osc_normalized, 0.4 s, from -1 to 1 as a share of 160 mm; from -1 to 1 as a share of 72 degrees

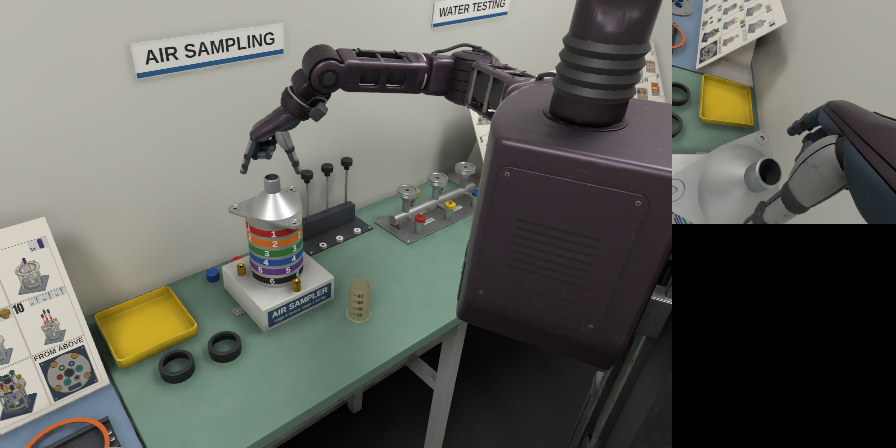R 531 -196 1074, -1 1 -100, 88 48 -1, 60, tips 13 -10 103, 13 89 104, 6 37 63, -8 34 55, -18 33 50. Base. Camera 47 478 1487, 39 -75 -54, -88 -47 1

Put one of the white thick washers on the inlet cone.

[-0.005, -0.086, 0.239, -0.024, -0.020, 0.012, 0.23, 0.001, 0.101, -0.076, 0.003, -0.122, -0.077, 0.000, 0.000, 0.000, 0.000, 0.000, 0.000, 0.000, 0.000, 0.000, 0.000, 0.000, 0.000]
